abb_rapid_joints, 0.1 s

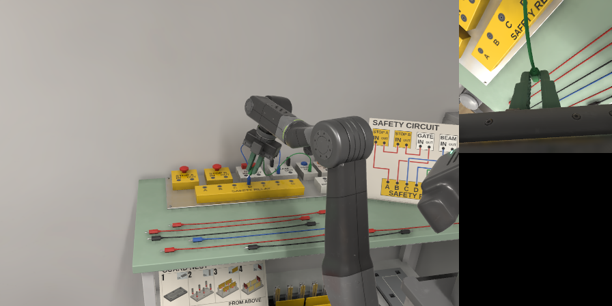R joints -14 26 61 12 81 55, 599 120 1006, 15 26 -95, -64 -71 -29, 13. Torso joints 275. Base. Camera -498 411 1575, 89 -17 -41, -18 -98 2
MoveAbsJ [-14.3,25.5,61.4,12.3,80.7,55.4], vmax, fine, tool0;
g_MoveTo 12.6;
Set_torso [274.7];
Set_base [0.0,0.0,0.0];

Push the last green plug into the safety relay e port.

MoveAbsJ [-14.3,25.0,62.5,7.3,76.5,49.1], vmax, fine, tool0;
g_MoveTo 0.0;
Set_base [0.2,-0.2,0.0];
